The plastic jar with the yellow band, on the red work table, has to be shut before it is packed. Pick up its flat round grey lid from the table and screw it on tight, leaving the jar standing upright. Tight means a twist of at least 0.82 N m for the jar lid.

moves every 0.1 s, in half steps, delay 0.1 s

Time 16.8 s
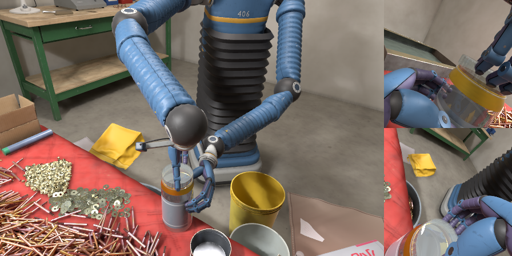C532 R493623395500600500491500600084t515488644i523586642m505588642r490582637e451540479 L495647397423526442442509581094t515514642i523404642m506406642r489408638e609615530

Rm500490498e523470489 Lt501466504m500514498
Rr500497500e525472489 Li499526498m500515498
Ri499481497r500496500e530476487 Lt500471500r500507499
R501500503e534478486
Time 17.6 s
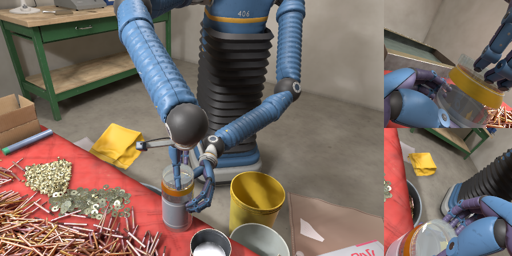C532 R493623394500600500492500600084t514488641i523586642m505587642r489582637e455529476 L495647397423526442442508581096t515514640i523402642m505404643r489406638e609615530

R501504504502552501500r500496499 Li499527498m501516498r500506500
R501504503502570501500e479524512 Lt500472501r500507500
R499504502502590501500
R501504503503604499500e441518526
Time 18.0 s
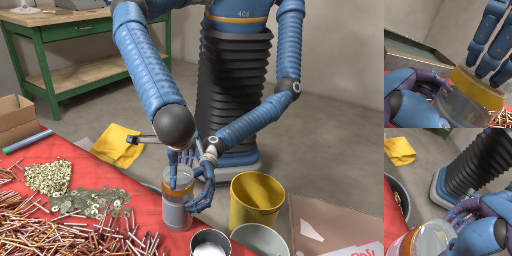C532 R494623395499600500534500594084t514489642i524587642m506588642r489583637e447531479 L495647397423526442442508581090t515511643i523405642m506407643r490410638e609615530

R499504504501608498500 Lt501467504i499524498m500513498r500504499
R499504504501610498500t504536506r500495500e413504545
R501506504501610498500
R501504503501610498500e418490550
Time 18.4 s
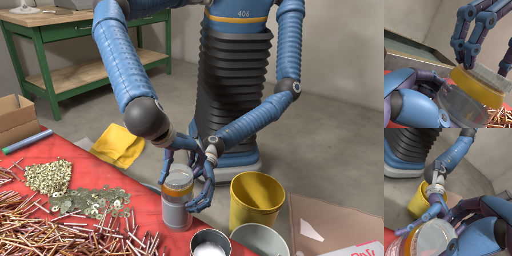C532 R494623395498600501586501551084t514489643i524587642m505588642r489582637e433530486 L495647397423526442442508581090t515510643i523403643m506405643r490407638e609614530

R499504502499608497500 Lt502471501i498524498m500513498r500507500
R499504502499602497500e445470539
R501504503499588497500t500536505r501497500
R501504503499574497500e488452511 Lt503466505i498522498m500512498r500505500
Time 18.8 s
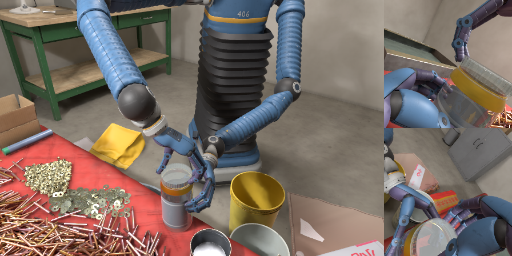C532 R494623395498600502595502469083t515489643i523586642m505588642r489582638e416520496 L495647397423526442442509581094t513514641i523404643m506406643r490408638e609615530

R503504505498568499500 Lt504468505i498525498r500505500
R503504505498560499500t504536505r500494499
R503504503498546499500 Lt504471502m499515498r500506500
R499504502498534499500 Lt503471501m499512498r500506500
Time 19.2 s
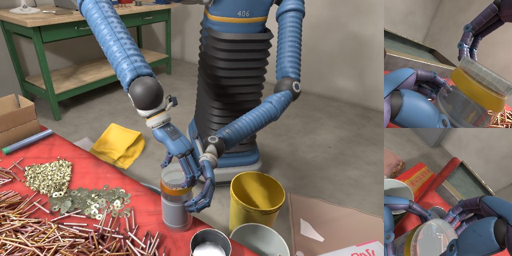C532 R494624395499600502574502433084t514488643i524586642m506588642r490582638e418507496 L495647397423526442442509581086t514508644i523406642m506407642r489409638e609614530

R499504502498530499500r500497499e540456482
R499504502496530499500e528476486
R503504505498530499500e511498493 Lt505467505i499522498m500511498r500504499
R501504504498530499500t504536506r500495499e501508498
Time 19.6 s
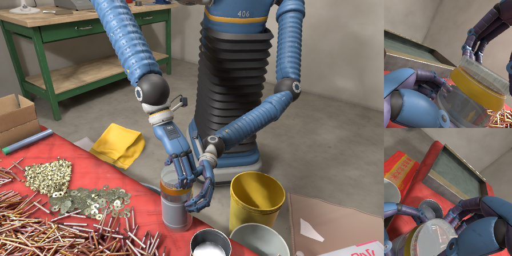C532 R493624395499600502556502417084t514488642i524586642m505588642r489583637e426495493 L495647397423526442442509581095t513514640i523404642m506405643r489407638e609615530

R501506504498534499500e492528497 L503496499t506468506i498525498m500514498r500505500
R503506505497544501500e473554506 Lt505470503m500514498r500506500
R500504500497556501500 Lt504471501r500506500
R498504499496564501500
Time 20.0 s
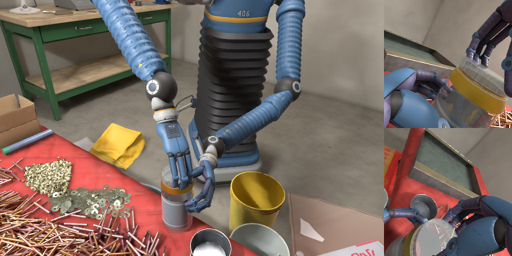C532 R494624395499600503534503406084t515489642i524586642m505588642r489582637e423498494 L495647397423526442442510581086t514509644i523407642m506408642r489410638e609614530

R500504500496576501500t500536506r500496500e511540485
R501504503497594503500e535530472 L500494500t505467506i498522499m499511499r500504500
R501504503497606503500e558522458
R501506503496610505500 Li498525498m499514498r501505500
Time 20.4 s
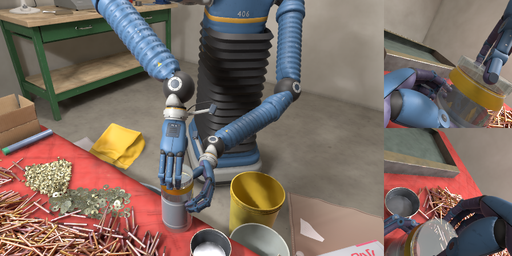C532 R494624395501600503479503402083t514489642i524587642m505588642r489582637e424504492 L495647397423526442442510581095t513514640i523403642m506405643r489407638e609615530

R501504503496600505500t503535506e570528456 Lt506471503i498525498m500515498r501506499
R501504503498582506500 Lt505472501r500506499
R501504503499562504500t505536506e552520471
R501504503499546504500 Li499521498m500510498r500505500
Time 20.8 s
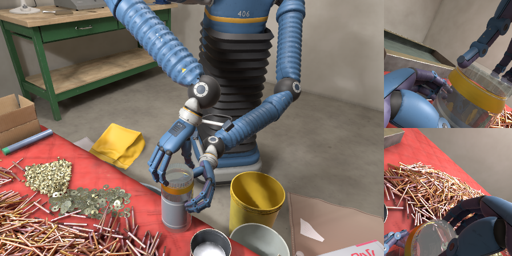C532 R494624395501600502420502439083t513489642i524586642m505588642r489583637e436507485 L495647397423526442442509581087t515510644i522407642m506409643r490410638e609614530

R501504504499536504500 Lt504468505r500505500
R501504504499530504500 L501494498r500505500
R501504504499530504500
R501504504501530504500t507535506
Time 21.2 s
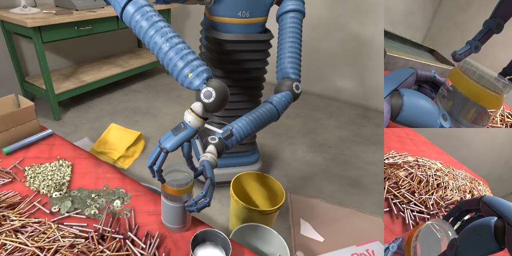C532 R494624395501600501407502463083t513489642i524586642m506588642r489583637e441509482 L495647397423525442442509581090t516511643i523405642m506406643r489408638e609615530

R501504503501526504500e530520485 Lt503471501m499511498r500506499
R502504501499518504500t511535506
R501504503499514502500 L501496503
R501504504499514502500 Lt503468506i499522499m500511499r501504500
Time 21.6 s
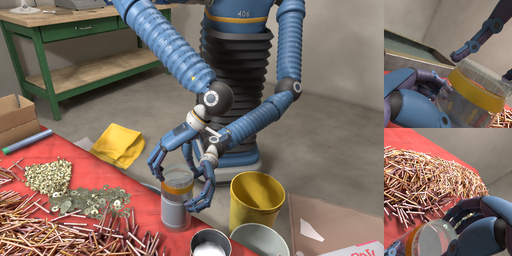C532 R494624394501600501402501478083t512489643i525586642m506588642r489583637e445511481 L495647397422526443443509582094t515514640i523404642m505406642r489408638e609615530

R501504504499514502500
R501504503499514502500t511535506i496481498
R501504503499514504500 Lt502472503i498524498m500513498
R501504503501514504500t512535506 Lt502472501r500506500
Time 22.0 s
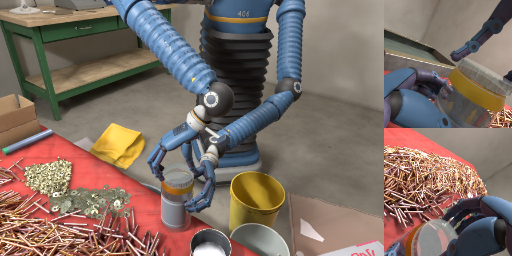C532 R494624395501600501401501484083t513489643i525586642m506588642r489583637e445512480 L495647397422526443443509582086t516509645i523407643m505408643r490410638e609614530

R502504501501514503500
R502504501499516502500t513535505i496481497 Li498520498m500510498
R501506503499516502500 Lt502469505m500510498r500504499
R501506504499516502500e523514489
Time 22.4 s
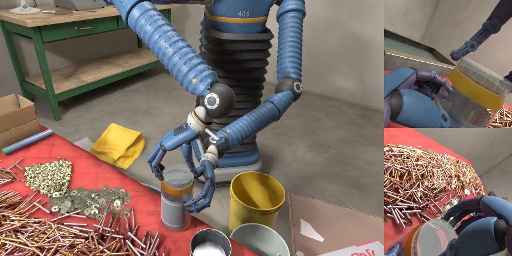C532 R494624394501600501400501490083t514489643i525586642m506588642r489583637e446513480 L495647397422526444444508582093t515514640i523405643m505406643r490408638e610614530

R501506504501516504500
R503504503501516504500
R502496501500498500500 L499496502500500500500t502472503i499523498m500513498r500506500
Rt512535506i495480497m499490499 Lt501473501r500506500
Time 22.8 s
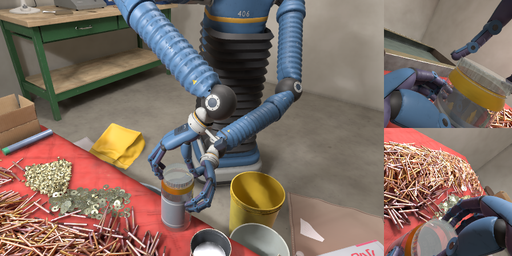C532 R494624395501600501400501497083t515489642i525586642m506588642r489583637e448512479 L495647397422526444444508582085t516508645i522407643m505408643r489410638e610614530

hold
R502498501 Lt500471504m500511498r501505500
Rt506534506r501497500 Lm500514498r501505500
R501496503500500500500
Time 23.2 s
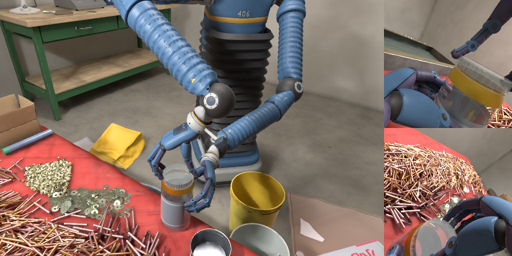C532 R494623394502600501400502492082t519490643i524586642m505588642r489582637e446512480 L495647398420526445445508583093t516512641i523404643m505405643r490408638e611614529

hold
hold
Rt504534505 Lt500474501i499523498m500513498r500506500
Rt502527505i498483498m501492499r501498499
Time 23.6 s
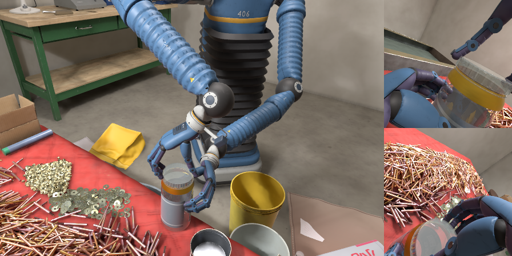C532 R494623395502600502400503491082t519490643i523587642m504588642r489582638e445512480 L495647397421526445445508583084t516507644i523407643m505408643r490411638e610614529

R503498499499500502500t501510503i499494500m500497500r500499500
R503498499499496504500t501500500i499500500m499500500r499500500e506522496 Lt500470505i499521498m500511498r500504500
R502500501499494502500t501499500i500501500m500501500r500501500e496528501
R501500503500492500500t501500499e491526503 Lt500479506i499520498m500511498r500504500
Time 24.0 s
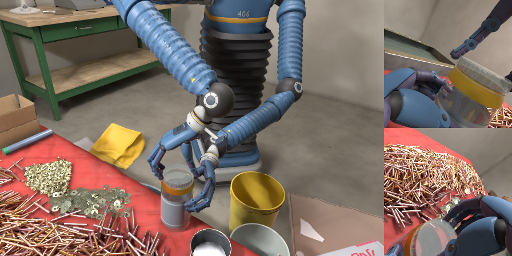C532 R494624394501600501401501488085t518488643i523588642m504588642r488582637e445514480 L495647398421526444444508583093t515513641i523404643m505405643r489409638e610614530

R501498503498492499500t501501499i500501500m500501500r501501500e493518502 Lt500493504i500508500m500505500r500502500
R501496503498492499500t501498499i500503500m500503500r500503500 Lt500502500i500500501m500500501r500501500
R502496501500492500500t500494498i500508500m500509500r500508500 Lt500504500i500499500m500499500r500499500
R502494501499494502500t498494497i500504500m501505500r500504500 Lt500503499i500498500m500498500r500498500
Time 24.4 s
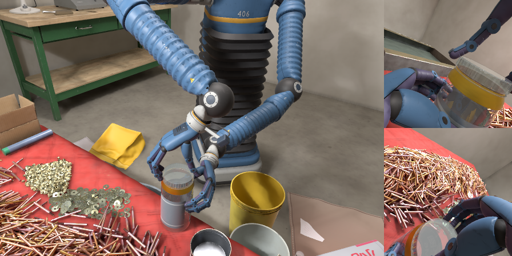C532 R494624395501600501402502483089t519486642i523590642m504590642r489584637e443515481 L495647397422526444444508582093t515513643i523404643m506406643r489409638e610615530

R501490503499496502500t497496499i500504500m501504500r500507500 L501496503t500502499r500498500
R501482503t498498501i500505500m501504500r501511500 Lt500504499i500496500m500496500r500494500
R501468503t499496501i500509500m501507500r501514500 Lt500505498i500492499m500493499r500490500
R501456503t499493498i500510500m501510500r501513500 Lt500507498i500489499m500491499r500488499
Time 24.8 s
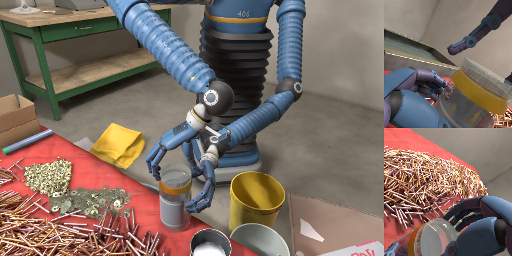C532 R494622394501600501402501480103t516481642i523598643m505599642r489597638e442513482 L495647397421526444444509582102t515518642i523400643m506402643r489404638e610615530

R501446503t499493498i500510500m501510500r500511500 L510492508t500507498i500491499m500490499r500488499
R501442503i500507500m500507500r500508500e497476503 L520490515t500506498i500495500m500492500r500491500e525498496
R502440501m500504500e499474504 L535486527r500495500e551502500
R502444501e499480504 L549480535e559520520
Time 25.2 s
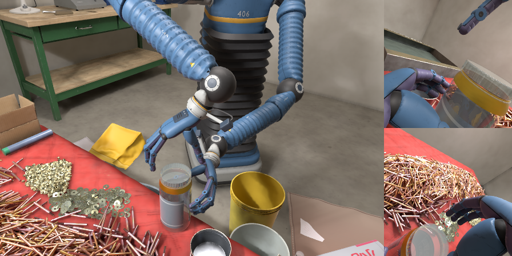C532 R494611395501600501402501480116t516475639i523610643m506610642r490611638e440507483 L498646399422526444444509582116t515526639i523389642m506390642r489389638e617615530

R501454503e497488503 L559478543e556542546
R501464503e499492502 L561476544e554542552
R501472503 L555478537e553526537
R502480501 L544482532e547512522
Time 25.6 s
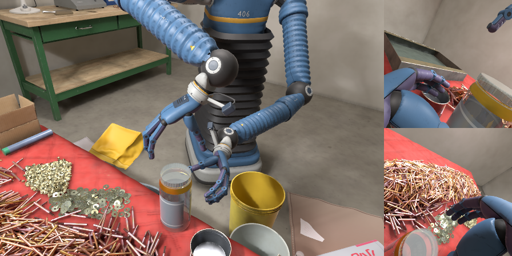C532 R494603395501600501402501480116t515473638i523611643m506611642r490612638e439504484 L508643407422526444444508582116t515527639i523389642m506389643r489388638e627621537

L532486523
L520490515
R501496503 L510492508
hold
